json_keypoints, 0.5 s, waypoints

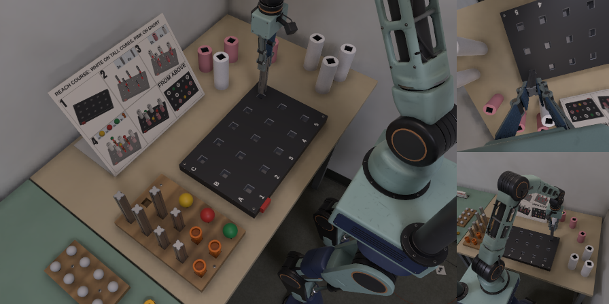R 497 -177 179, -1 0 -100, -1 100 0, 19. Camera 84 574 929, 33 -46 -82, -80 -59 0
{"arm": {"points": [497.8, -176.8, 299.3, 497.2, -196.3, 179.3, 496.9, -157.3, 179.3]}}

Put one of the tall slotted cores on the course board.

{"arm": {"points": [497.8, -176.5, 290.5, 497.3, -187.1, 170.6, 497.2, -167.1, 170.5]}}
